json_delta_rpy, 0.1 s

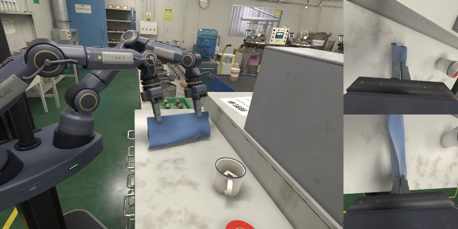R 374 324 110, 34 -5 -94, 79 -52 31, 3. L 473 474 109, 31 -8 -95, 79 -53 31, 2. Camera 790 -212 456, -50 75 -43, 82 57 6

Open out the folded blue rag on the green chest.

{"right": {"position": {"x": -8.1, "y": 5.1, "z": -7.6}, "rotation": {"roll": -1.4, "pitch": -2.2, "yaw": 0.0}, "grip": 0.05}, "left": {"position": {"x": -7.7, "y": 4.9, "z": -7.4}, "rotation": {"roll": -1.4, "pitch": -2.0, "yaw": 0.0}, "grip": 0.00}}
